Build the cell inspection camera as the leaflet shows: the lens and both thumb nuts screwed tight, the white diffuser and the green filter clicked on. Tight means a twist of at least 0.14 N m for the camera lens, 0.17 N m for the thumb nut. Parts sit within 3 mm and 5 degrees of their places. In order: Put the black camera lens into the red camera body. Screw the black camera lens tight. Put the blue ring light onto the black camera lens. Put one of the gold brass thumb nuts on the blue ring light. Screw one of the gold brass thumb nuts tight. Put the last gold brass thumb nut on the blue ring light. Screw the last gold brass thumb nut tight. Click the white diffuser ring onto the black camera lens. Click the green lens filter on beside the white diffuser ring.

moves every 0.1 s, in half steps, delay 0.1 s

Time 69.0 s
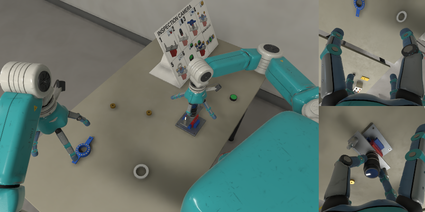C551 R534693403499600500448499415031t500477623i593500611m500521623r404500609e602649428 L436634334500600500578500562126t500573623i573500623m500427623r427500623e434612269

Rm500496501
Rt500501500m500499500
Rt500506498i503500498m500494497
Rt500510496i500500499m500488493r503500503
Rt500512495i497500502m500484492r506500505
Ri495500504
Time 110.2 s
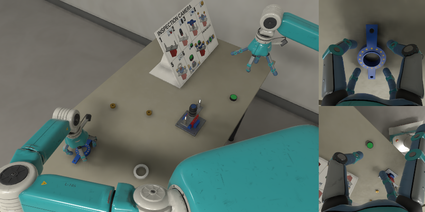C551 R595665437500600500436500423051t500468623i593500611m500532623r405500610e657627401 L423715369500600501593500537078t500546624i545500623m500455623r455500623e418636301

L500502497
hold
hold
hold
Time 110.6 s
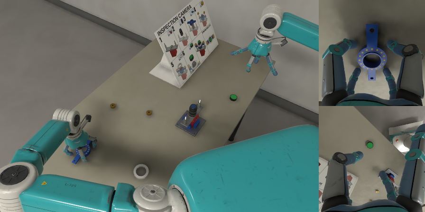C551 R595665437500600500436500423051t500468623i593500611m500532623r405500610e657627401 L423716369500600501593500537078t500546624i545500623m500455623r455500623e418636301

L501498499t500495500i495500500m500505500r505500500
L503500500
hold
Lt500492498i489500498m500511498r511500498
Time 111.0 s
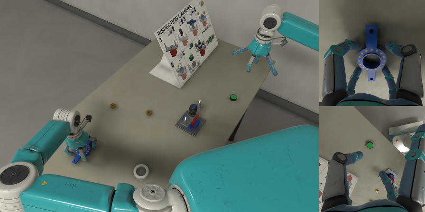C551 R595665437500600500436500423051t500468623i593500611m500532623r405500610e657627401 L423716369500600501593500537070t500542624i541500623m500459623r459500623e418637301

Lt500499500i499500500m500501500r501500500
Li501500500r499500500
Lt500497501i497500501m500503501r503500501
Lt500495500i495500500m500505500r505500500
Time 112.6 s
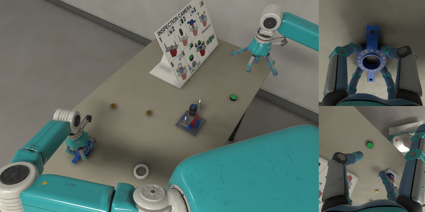C551 R595665437500600500436500423051t500468623i593500611m500532623r405500610e657627401 L423715369500600500593500537052t500532623i533500623m500467623r468500623e418636301

L500460500
L499456499500502500500
L501452499
L506448500500502500500
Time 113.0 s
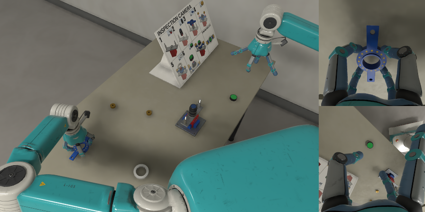C551 R595665437500600500436500423051t500468623i593500611m500532623r405500610e657627401 L423707369500600500593500536051t500532623i533500623m500467623r468500623e418633299

L510446504500502500500
L516446506
L526446510500502500500
L535448512500504500500
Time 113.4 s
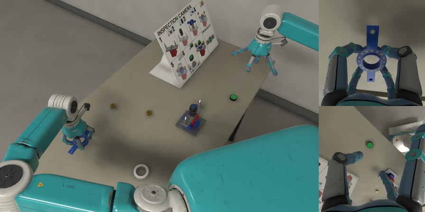C551 R595665437500600500436500423051t500468623i593500611m500532623r405500610e657627401 L426696371500600501594500535051t500532623i533500623m500467623r468500623e418629299

L545454516
L552458519500502500500
L557458521499504499500e508486531
L559458520i467499485r532499485
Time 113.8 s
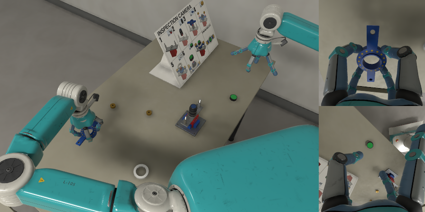C551 R595665437500600500436500423051t500468623i593500611m500532623r405500610e656627401 L437687374500600500595500533051t500532623i533500623m500467623r468500623e419627304

L565462523500504500500i467499485r532499485
L568468526i467499485r532499485
L568472526500504500500i468499485r532499485
L571472525500504500500i468499484r532499485
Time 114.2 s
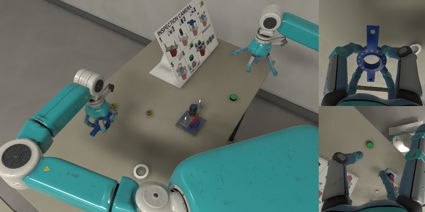C551 R595665437500600500436500423051t500468623i593500611m500532623r405500610e656627401 L451681380500600500595500530051t500532623i533500623m500467623r468500623e422626313

L572474524i468498484r531498485
L572476524500504500500i468498485r532498485
L574480522i468498485r532498485
L578482524500504500500i468498485r532498485
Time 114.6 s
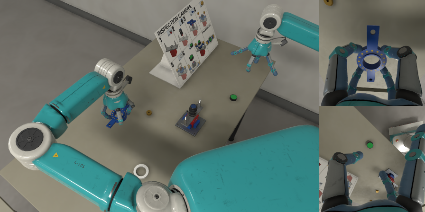C551 R595665437500600500436500423051t500468623i593500611m500532623r405500610e656627401 L467676385500600500596500528051t500532623i533500623m500467623r468500623e427626325

L579484522i468498485r532498485
L578486521501504499500i468498485r532498485e536490553
L576490519i468498485r532498485
L576492519500504500500i468498485r532498485
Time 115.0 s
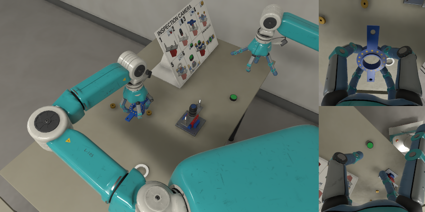C551 R595664437500600500436500423051t500468623i593500611m500532623r405500610e657627401 L484674390500600500597500525051t500532623i533500623m500467623r468500623e435624337

L576494519i468498485r532498485
L576494519500502500500i468498485r532498485
L573492517503504500500i468498485r532498485
L572492513i468498485r532498485
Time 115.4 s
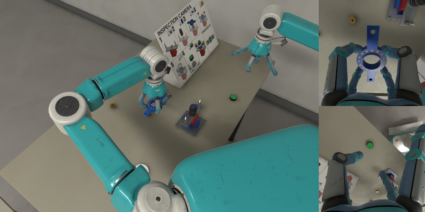C551 R595665437500600500436500423051t500468623i593500611m500532623r405500610e657627401 L500674394500600500597500523051t500532623i533500623m500467623r468500623e445624347

L569494513500504500500i468498485r532498485
L567498514i468498485r532498485
L565500514500502500500i468498485m501533484r532498485
L562498515501502499500i468498485m501533484r532498485
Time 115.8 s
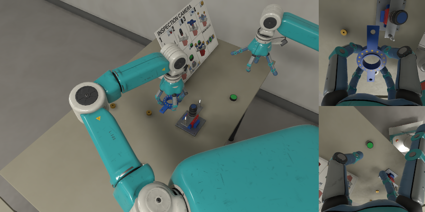C551 R595665437500600500436500423051t500468623i593500611m500532623r405500610e657627401 L515674398500600499598500521051t500532623i533500623m500467623r468500623e456624355

L559500512501504499500i468498485m501533484r532498485
L556504512i468498485r532498485
L550510513i468498485r532498485
L545516510500502500500i468497485r532497485
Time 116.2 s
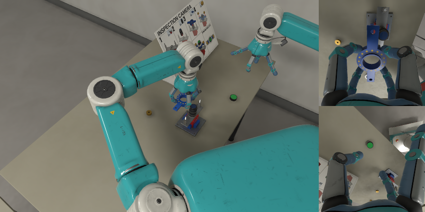C551 R595664437500600500436500423051t500468623i593500611m500532623r405500610e657627401 L527675401500600500598500519051t500532623i533500623m500467623r468500623e466625361

L536520508i468497485m501533484r532497485
L527524508501502501500i468497485m501533484r532497485
L520524507i468497485m501533484r532497485
L517522505501502499500i468497485m501533484r532497485
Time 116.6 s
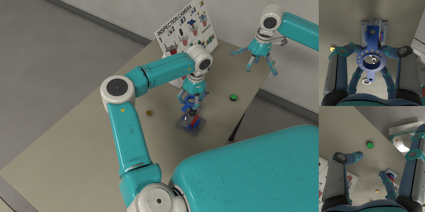C551 R595665437500600500436500423051t500468623i593500611m500532623r405500610e657627401 L533681403500600500598501517051t500532623i533500623m500467623r468500623e472628363

L509512502i468497485m501533484r532497485
Li468497485m501533484r532497485
Li468497485m501533484r532497485
Li468497485m501533484r532497485
L501498499i468497485m501533484r532497485
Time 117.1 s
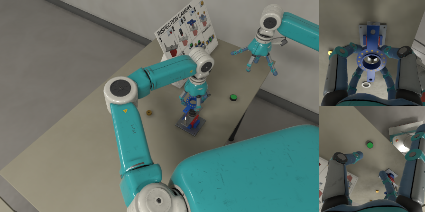C551 R595664437500600500436500423051t500468623i593500611m500532623r405500610e657627401 L534683403500600500599500517051t500532623i533500623m500467623r468500623e473629364

L503500497i468497485m501533484r532497485
L502506494i468497485m501533484r532497485
L502510494500498500500i468497485m501533484r532497485
L501512496i468497485m501533484r532497485
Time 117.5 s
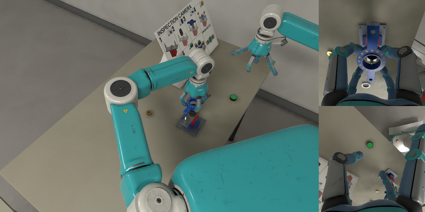C551 R595664437500600500436500423051t500468623i593500611m500532623r405500610e657627401 L534684403500600500598500517051t500532623i533500623m500467623r468500623e473630364

L503510497i468497485m501533484r532497485
L501508499i468497485m501533484r532497485
Li468497485m501533484r532497485
Li468497485m501533484r532497485
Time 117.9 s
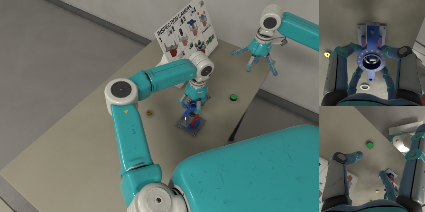C551 R595665437500600500436500423051t500468623i593500611m500532623r405500610e657627401 L535687403500600500598500518051t500532623i533500623m500467623r468500623e473631364

Li468497485m501533484r532497485
Li468497485m501533484r532497485
Li468497485m501533484r532497485
L500500497501500501500i468497485m501533484r532497485
L501502496i468497485m501533484r531497485
L501502496i468496485m501533484r531496485
L501502499i468496485m501533484r532496485
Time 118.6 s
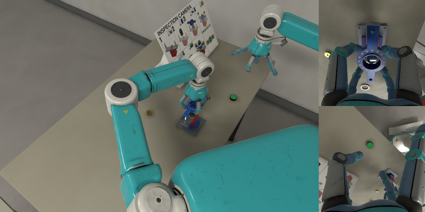C551 R595664437500600500436500423051t500468623i593500611m500532623r405500610e657627401 L535687402500600501598500518051t500532623i533500623m500467623r468500623e473631364

L501504499i468496485m501533484r531496485
L501506499i468496485m501533484r531496485
L501508496i468496485m501533484r531496485
L500506497t500479491i468496485m501533484r531496485
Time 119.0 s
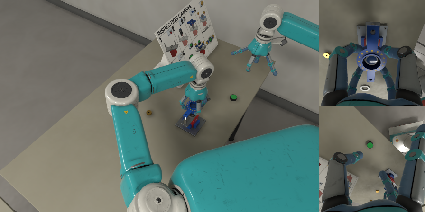C551 R595664437500600500436500423051t500468623i593500611m500532623r405500610e657627401 L535689403500600501598500518051t500532623i533500623m500467623r468500623e473632364

L500502497i468496485m501533484r531496485
Li468496485m501533484r531496485
Li468496485m501533484r531496485
Li468496485m501533484r531496486
Li468496485m501533484r531496486
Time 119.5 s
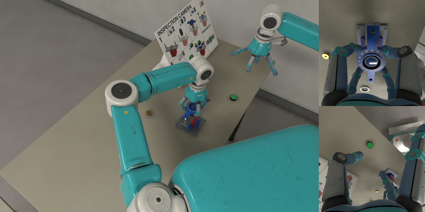C551 R595665437500600500436500423051t500468623i593500611m500532623r405500610e657627401 L535690402500600501598500518051t500532622i533500623m500467623r468500623e473633364

L501498499t500479492i468496485m501533484r531496486
Li468496485m501533484r531496486
L500502500i468496485m501533484r531496486
L500504500i468496485m501533484r531496486
L501504499i468496485m501533484r531496486
L501504499i468496485m501533484r531496486
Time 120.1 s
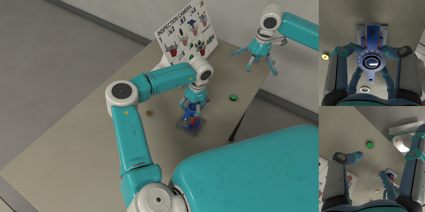C551 R595665437500600500436500423051t500468623i593500611m500532623r405500610e657627401 L535691403500600501598500518051t500532623i533500623m500467623r468500623e473633364

L501506499i468496485m501533484r531496486
L501506499i468496485m501533484r531496486
L500506497i468496485m501533484r531496486
L499506499i468496485m501533484r531496486
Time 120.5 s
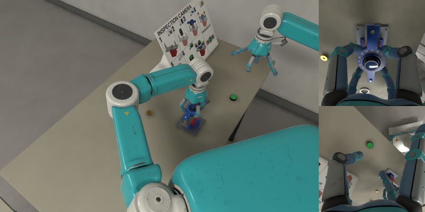C551 R595665437500600500436500423051t500468623i593500611m500532623r405500610e657627401 L535693403500600501598500518051t500532623i533500623m500467623r468500623e473635364

L499506499i468496485m501533484r531496486
L501504499i468496485m501533484r531496486
L503502497i468496485m501533484r531496486
L501502499i468496485m501533484r531496486
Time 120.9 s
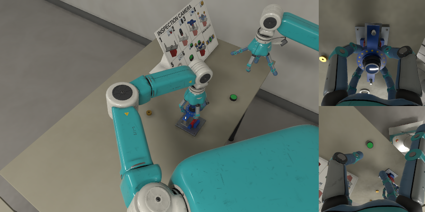C551 R595665437500600500436500423051t500468623i593500611m500532623r405500610e657627401 L535695403500600501598500518051t500532623i533500623m500467623r468500623e473635364

L501502499i468496485m501533484r531496486
L501502499i468496485m501533484r531496486
L501504499i468496485m501534484r531496486
L501498499i468496485m501533484r531496486
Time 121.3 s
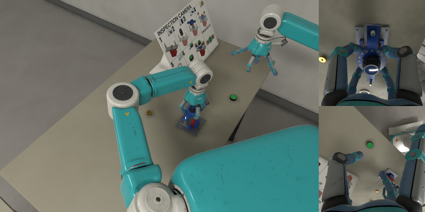C551 R595664437500600500436500423051t500468623i593500611m500532623r405500610e657627401 L535695403500600501598500518051t500532622i533500623m500467623r468500623e473636364

Li468496485m501533484r531496485
Li468496485m501534484r531496486
Li468496485m501534484r531496486
Li468496485m501534484r531496486
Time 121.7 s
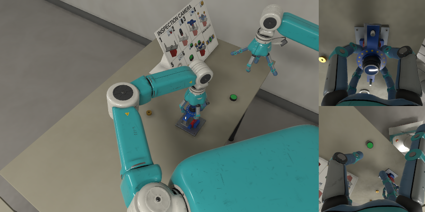C551 R595665437500600500436500423051t500468623i593500611m500532623r405500610e657627401 L535695403500600501598500518051t500532623i533500623m500467623r468500623e474636364

Li468496485m501534484r531496486
Lt500484494i475498490m501526489r524498490
Lt500494499i491499498m500510498r509499498
Lt500501500i501500500m500499500r499500500
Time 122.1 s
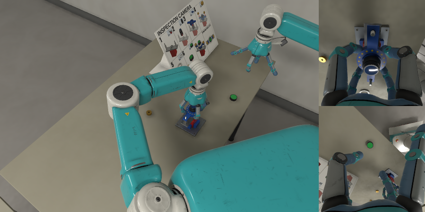C551 R595664437500600500436500423051t500468623i593500611m500532623r405500610e657627401 L535695403500600501598500518052t500532622i533500623m500467623r468500623e474636364

Lt500502500i502500500m500498500r498500500
Lt500503500i503500500m500497500r497500500
Lt500504500i503500500m500497500r496500500
Lt500508500i507500500m500492500r492500500
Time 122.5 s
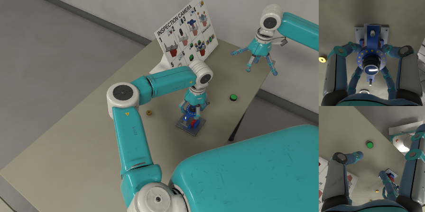C551 R595665437500600500436500423051t500468623i593500611m500532623r405500610e657627401 L535695403500600501598500518058t500535623i536500623m500464623r465500623e474636364

L500496497m500493500
Lm500495500
hold
hold
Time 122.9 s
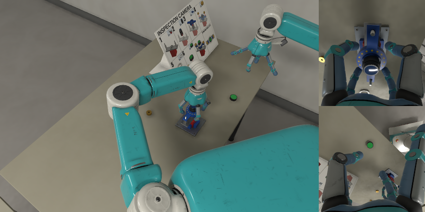C551 R595664437500600500436500423051t500468623i593500611m500532623r405500610e657627401 L535695402500600501598500518071t500542623i542500623m500458623r458500623e473636364

hold
L501492499
L501484499
L501476499
